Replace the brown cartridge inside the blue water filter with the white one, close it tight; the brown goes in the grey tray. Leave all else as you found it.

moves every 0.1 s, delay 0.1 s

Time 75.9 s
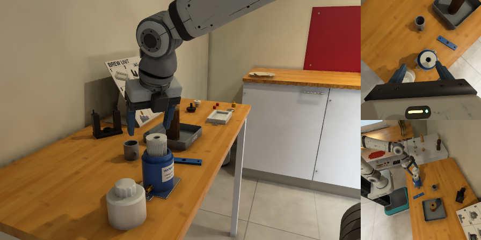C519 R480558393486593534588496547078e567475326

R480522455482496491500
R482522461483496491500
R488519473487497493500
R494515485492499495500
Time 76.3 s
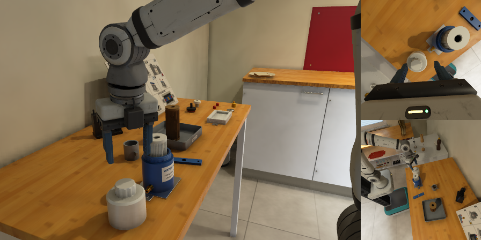C519 R472566375498599510584497553071e555477331

R499509494496500497500
R500505498498500499500
hold
hold
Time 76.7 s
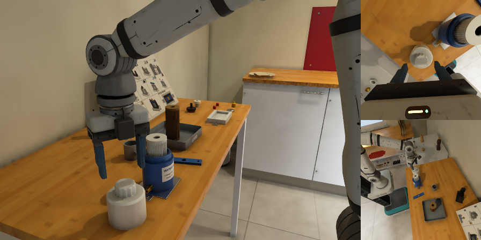C519 R470571371502600502584497555071e550478333

hold
R501506499500500500503
R502513499500500500494
R502521499
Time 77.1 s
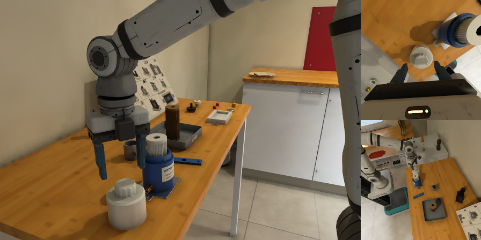C519 R471573370502600502584497555071e550478333

R502524500500500500488
R502520500
R501513499
R501506499
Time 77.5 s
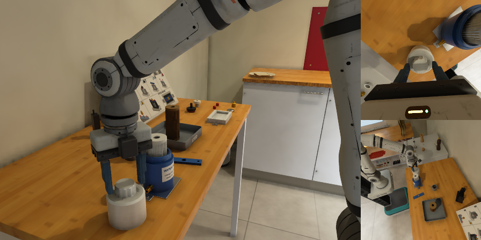C519 R471581370502600502584497555059e548479334

hold
hold
R500499500500500500460
R500500500500500500460
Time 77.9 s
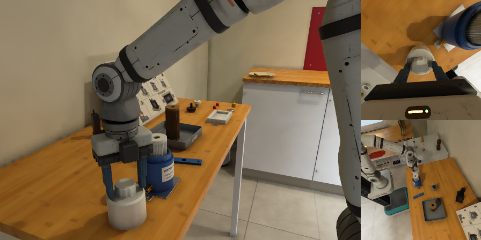C519 R472582370502600502584497555059e547479334

R500500500500500500460
R500500500500500500460
R500500500500500500490
R500500500500500500490
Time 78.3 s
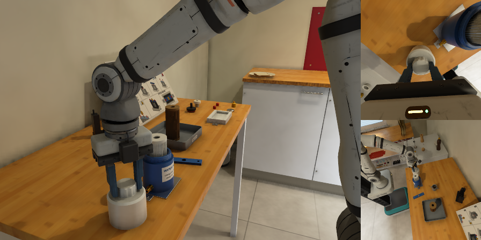C519 R472582370502600502584497555043e547479334

R500498500500500500490
R501491501
R501481503
R502466505
R502452506
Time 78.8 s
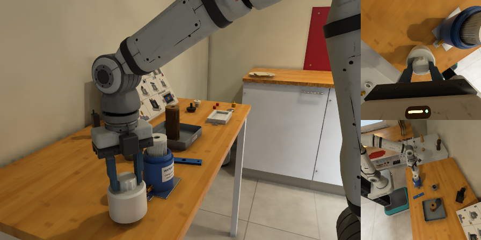C519 R472577371502600502584497555043e549479334

R503446507
R503448508
R503460507
R502473505
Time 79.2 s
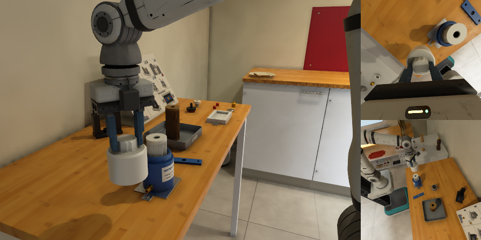C519 R473556374502600502584497555043e555477332

R501487503
hold
hold
hold
R501494501
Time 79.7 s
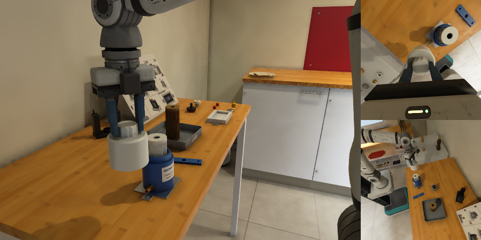C519 R473551375502600502584497555043e556477331

R502488504
R507484514
R512483524
R517486535
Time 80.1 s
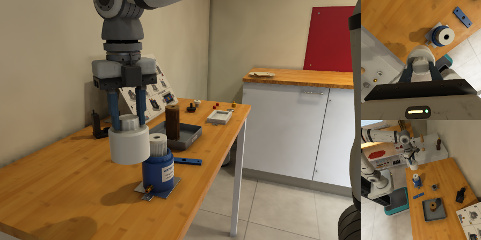C519 R475547377502600502584497555043e557477331

R520491540
R520496540
R518499536
R512503525
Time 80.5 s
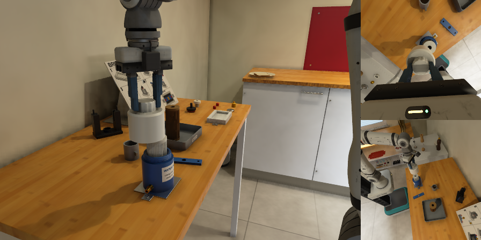C519 R482543393502600501584497555043e557477335

R506507513
R502507505
R501503502
hold
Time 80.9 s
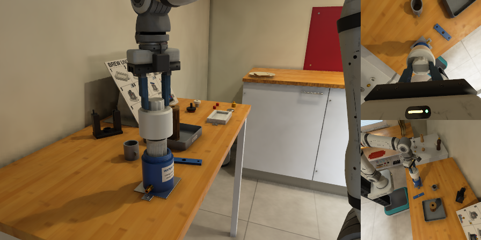C519 R486545400502600502584497555043e556477338

hold
R500505500
R500512500
R500521500
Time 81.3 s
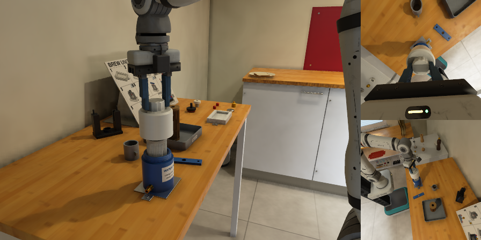C519 R486546400502600502584497555043e556477338

R501526500
R500523500
R500516500
R500510500
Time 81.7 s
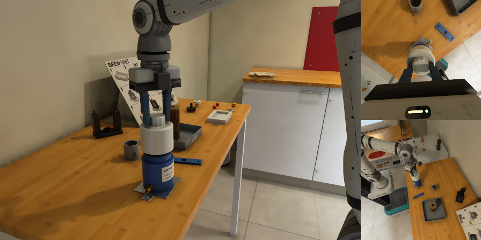C519 R486555401502600502584497555043e555478339

R500507501
R500504501
hold
hold
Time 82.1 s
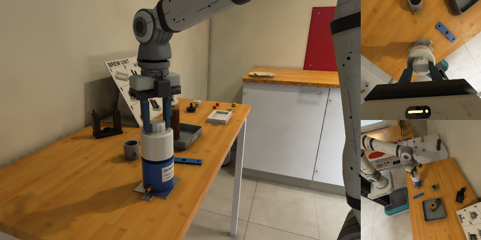C519 R486559401502600502584497555043e555478339

R500501500500511500500
R500501500500524500500
R500501500500539500500
R500501500500550500500
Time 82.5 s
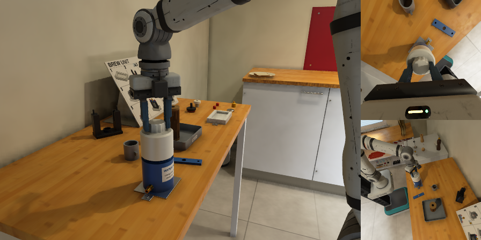C519 R486559401503600501594497534043e555478339

R500501500500555500500
R501501500500556500500
R501501500500556500500
R502501500500556500500
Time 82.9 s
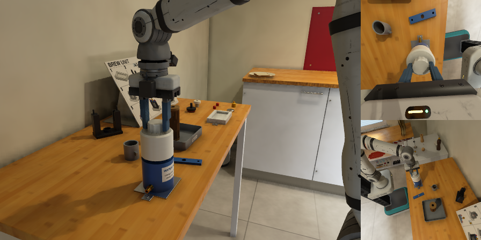C519 R487559401503600499590497458043e554478339

R502501500500557500500
R503501500500557500500
R503501499500557500500
R504501499500556500500
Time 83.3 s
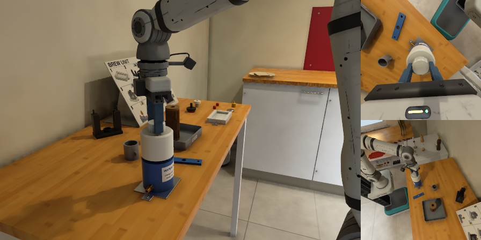C519 R488559401501600497531497405043e554478339

R504501498500556500500
R504501498500557500500
R504501497500557500500
R504501497500556500500
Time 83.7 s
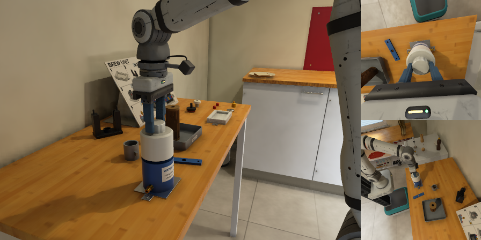C519 R488559400499600497452497412043e554478340

R503501496500556500500
R503501496499557500500
R502501495499557500500
R502501495499556500500
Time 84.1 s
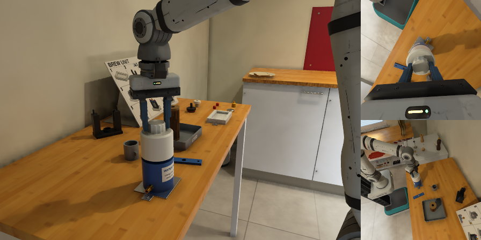C519 R488559399497600500403497475043e554478339

R501501495499556500500
R501501495499556500500
R500501495499556500500
R500501495499556501500
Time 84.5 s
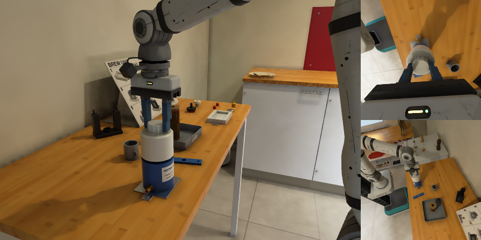C519 R487559399498600502415497553043e554478340

R499501496499556501500
R499501496500557501500
R499501497500557501500
R498501497500554501500
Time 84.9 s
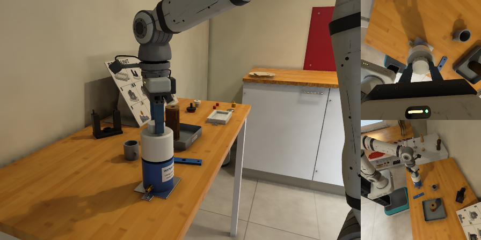C519 R486559399500600503480497598043e554478340

R498501498500545501500
R498501498500533501500
R498501499500518501500
hold
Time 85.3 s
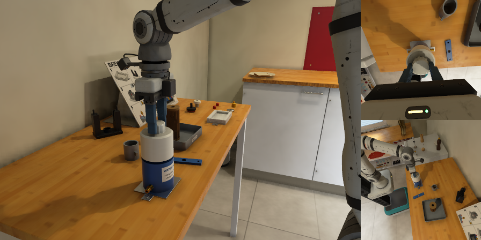C519 R486559400501600503537497593043e554478340

hold
R498501499500501501514
R498501499500501501511
hold
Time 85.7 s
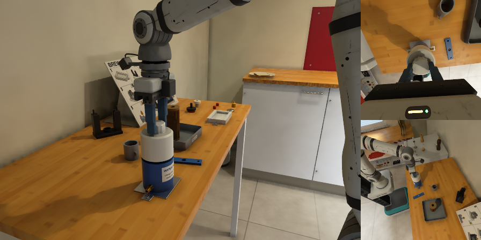C519 R486559400501600503540497592043e554478340

hold
hold
hold
hold
hold
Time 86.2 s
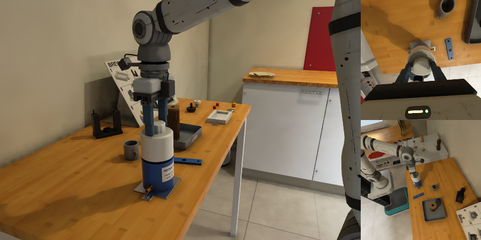C519 R485560400501600503540497592054e554478340

R501499500500498500500
R500499500500488500500
R500500500500476500500
R500500500500462500500
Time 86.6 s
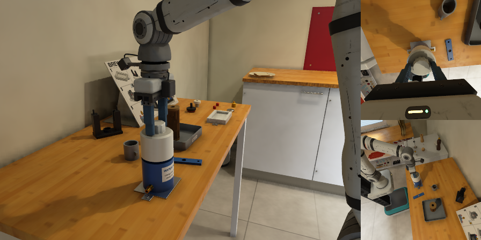C519 R485560400501600503533497594054e554478339

R500500500500451500500
R500499500500445500500
R500500500500444500500
R500500500500444500500
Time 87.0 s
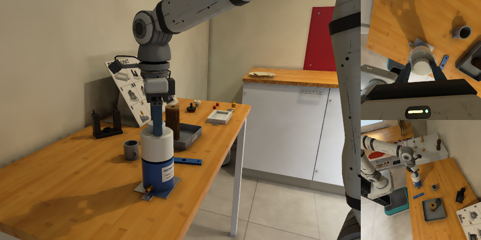C519 R486560399499600503469497595054e554478339

R500500500500444500500
R500500500500444500500
R500500500500444500500
R500500500500444500500
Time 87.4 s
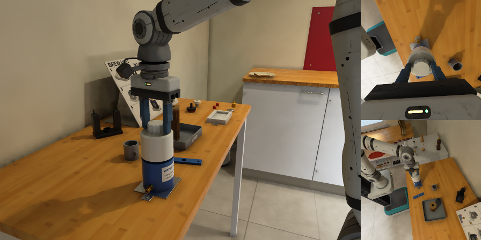C519 R487560398497600501409497542054e554478339

R500500500500444500500
R500499501500444500500
R500499501500444500500
R500500500500444500500
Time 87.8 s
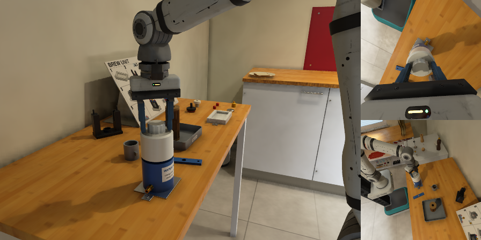C519 R488560398497600499407497463054e554478339

R500501500500444500500
R500500500500444499500
R500500501500444499500
R500500500500444500500
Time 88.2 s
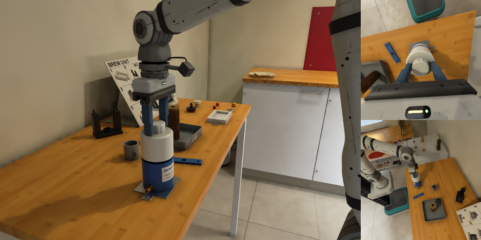C519 R489560400499600497464497407054e554478340

R501500500500444500500
R501499500500444500500
R500500500500444500500
R500500500500444500500
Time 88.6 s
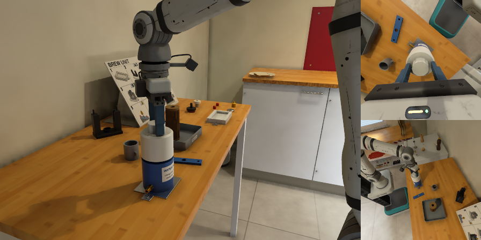C519 R488560401502600497543497410054e554478340

R500500500500446500500
R500500500500456500500
R500500500500468500500
R500500500500482500500
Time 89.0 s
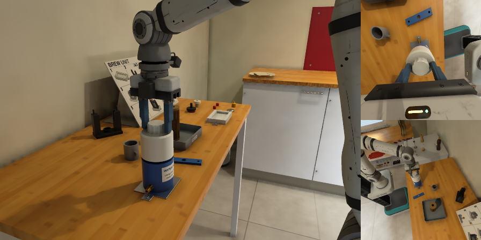C519 R487560402503600499593497463054e554478340

hold
hold
R500500500500500500460
R500500500500500500460
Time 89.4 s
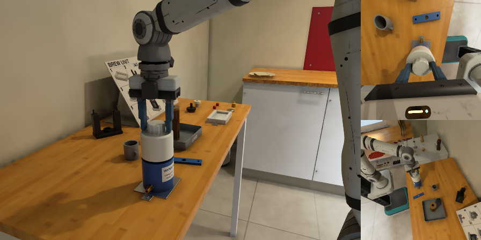C519 R487560402503600500598497479054e554478340

R500500500500500500460
R500499500500501500460
R501499500500500500460
R501499500500500500490
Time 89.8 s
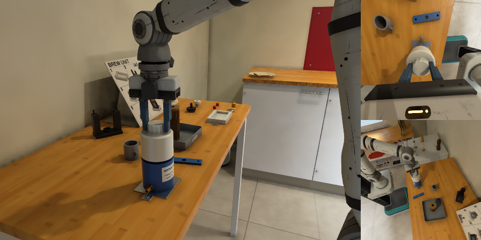C519 R487560402503600500598497479043e554478340

R501499500500502500490
R501499500500512500490
R500499500500524500500
R500499500500538500500
R501500500500549500500
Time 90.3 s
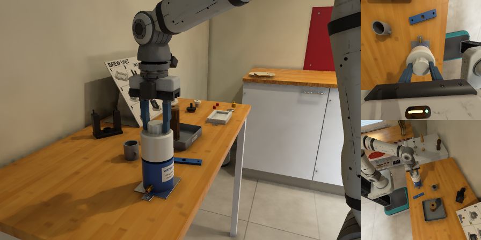C519 R487560402503600499593497462043e554478340

R501500499500555500500
R501500499500556500500
R501500499500556500500
R501500499500556500500
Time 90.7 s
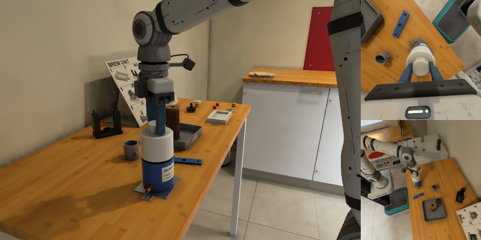C519 R488560401502600497541497409043e554478340

R501500499500556500500
R501499499500556500500
R501499499500556500500
R501499499500556500500
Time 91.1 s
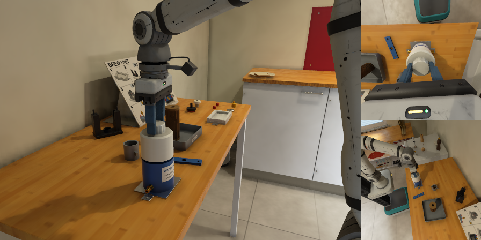C519 R488560400499600497462497408043e554478340

R501499499500556500500
R501499499500556500500
R500499499500556500500
R500500499500556500500
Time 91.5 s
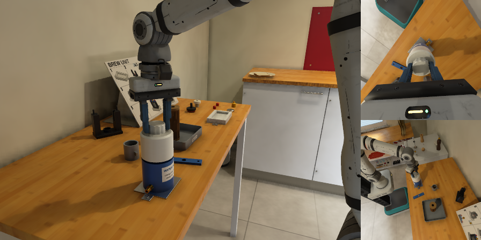C519 R488560399497600498407497464043e554478340

R500500498500556500500
R500499498500556500500
R500499498500556500500
R500500499500556500500
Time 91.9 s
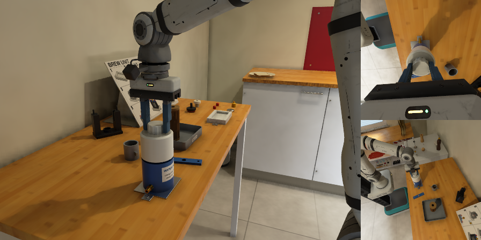C519 R487560399497600501410497544043e554478340

R500500499500556500500
R500500499500556500500
R499500499500556500500
R499500499500554500500
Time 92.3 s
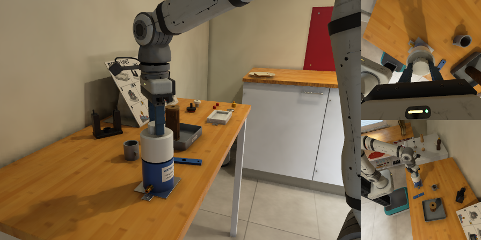C519 R486560399499600503471497596043e554478340

R499500499500544500500
R499500499500532500500
R499500499500518500500
hold
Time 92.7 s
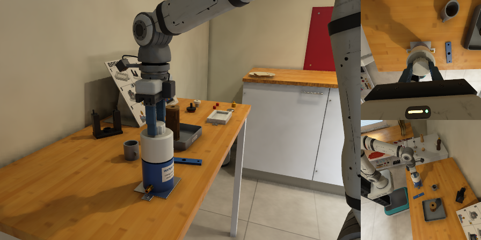C519 R485560400501600503534497594043e554478340

hold
hold
R499499499500500500515
R499499499500500500511
hold
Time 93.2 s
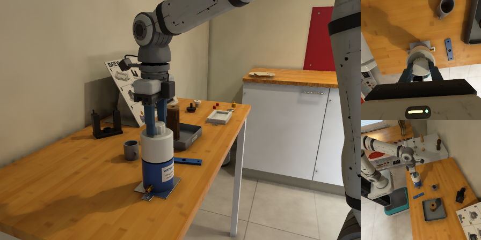C519 R485560400501600503540497592043e554478340

hold
hold
hold
R500500500500494500500
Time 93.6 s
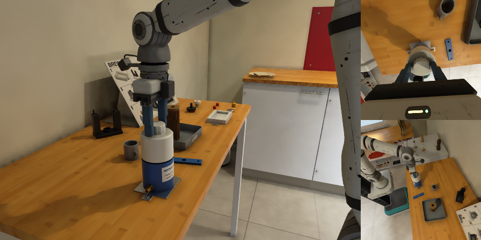C519 R485560400501600503540497592054e554478340

R500500500500483500500
R501500500500469500500
R501500500500455500500
R501500500500447500500
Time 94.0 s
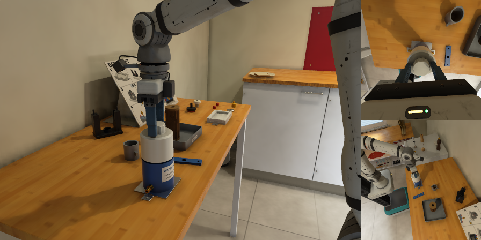C519 R485560399500600503508497600054e554478340

R500500500500444500500
R499500500500444500500
R499500500500444500500
R500500500500444500500
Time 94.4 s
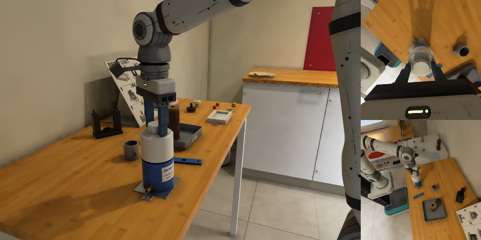C519 R486560398497600502434497575054e554478340

R501499501500444500500
R501499501500444500500
R500500500500444499500
R500501499500444499500
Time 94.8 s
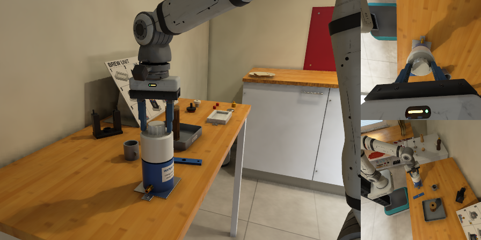C519 R487560398497600500400497503054e554478340

R500500500500444500500
R500499500500444500500
R500499500500444500500
R500500500500444500500
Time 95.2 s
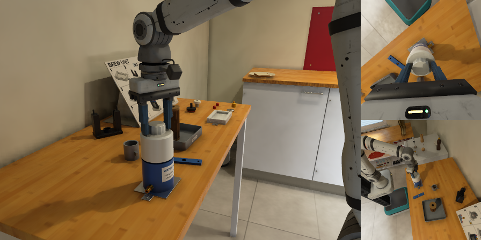C519 R488560399498600498430497429054e554478340

R501500500500444500500
R501500500500444500500
R500499500500444500500
R499500500500444500500
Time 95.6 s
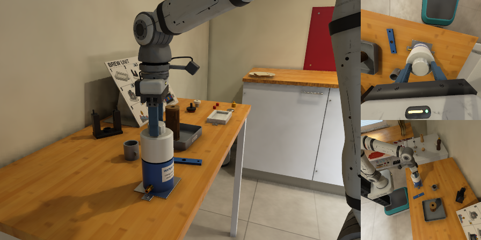C519 R489560400500600497504497400054e554478340

R499500500500444500500
R500500500500444500500
R501499500500444500500
R501499500501451500500
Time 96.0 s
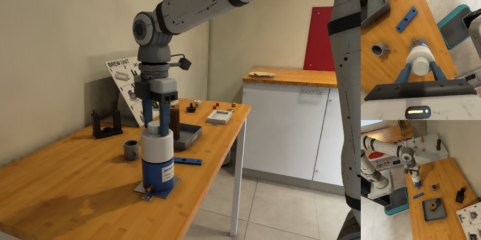C519 R488560401502600498576497435054e554478340

R500499500501461500500
R500500499500475500500
R500500500500489500500
hold
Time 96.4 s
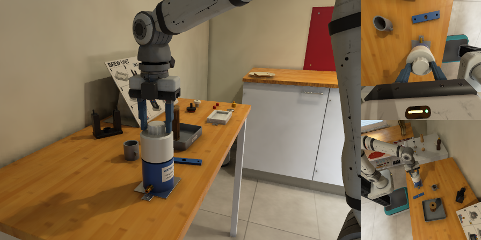C519 R487560401503600500598497478054e554478340

R500500500500500500500
R500500500500500500460
R500500500500500500460
R501499500500500500460
R501500500500500500460
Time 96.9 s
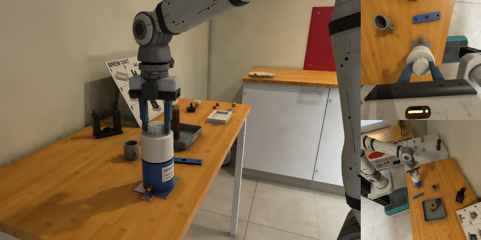C519 R487560402503600500598497479043e554478340

R501500500500501500490
R501500500500501500490
R501500500500506500490
R501500500500517500500
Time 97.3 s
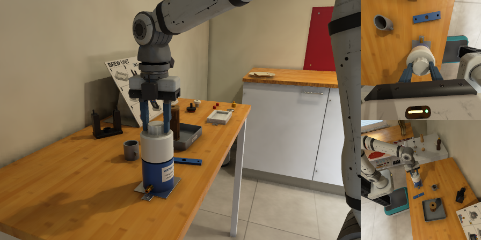C519 R487560402503600500597497478043e554478340

R500500500500531500500
R500500500500545500500
R500500500500553500500
R500500500500556500500
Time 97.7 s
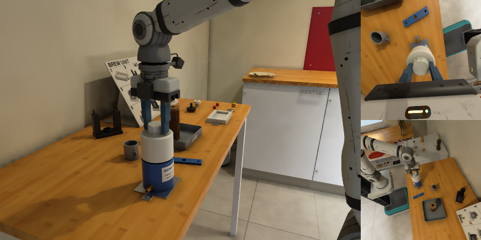C519 R487560401503600499574497433043e554478340

R500500500500556500500
R500500500500556500500
R501500500500556500500
R501500500500556500500
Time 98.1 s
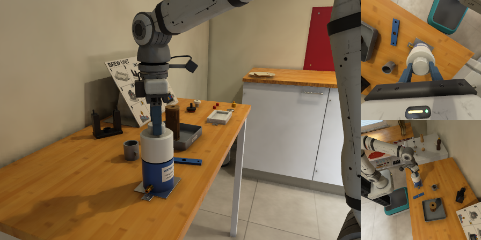C519 R488560401501600497512497401043e554478340

R501500499500556500500
R501500499500556500500
R500500499500556500500
R500500498500556500500
